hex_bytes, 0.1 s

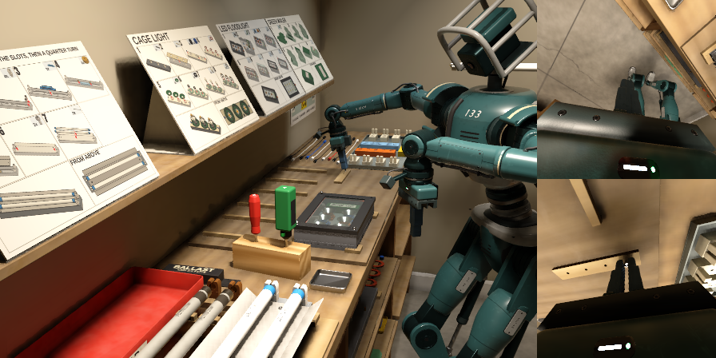R 280 634 2268, 20 98 -9, 33 2 94, 8. L 333 534 1328, 1 100 0, -19 1 98, 0. Base. Camera 675, -1 29 96, 100 2 0

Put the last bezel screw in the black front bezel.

7E17D7798800800800FF9800800800800800800FFF800800800
